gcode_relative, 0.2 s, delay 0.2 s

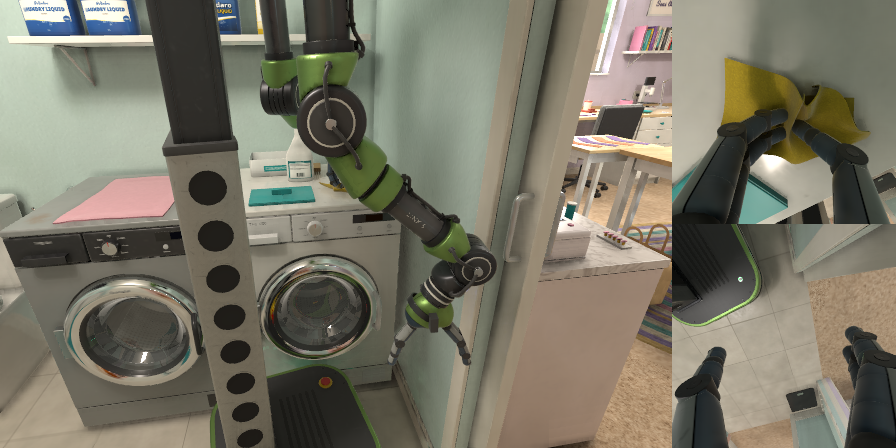R 253 -287 731, 7 -3 -100, 94 -34 8, 126, tips 0 -75 146, 12 74 147, -12 74 147. L 322 454 870, 0 1 -100, 53 -85 -1, 3, tips 0 17 145, 12 -4 146, -12 -3 147. Base. Camera -101 -761 1282, 29 87 -41, 95 -33 -2

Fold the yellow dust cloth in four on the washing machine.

T2 G91 G1 X0.8 Y0.7 Z5.1 A0.0 B0.0 C0.0 S0.0
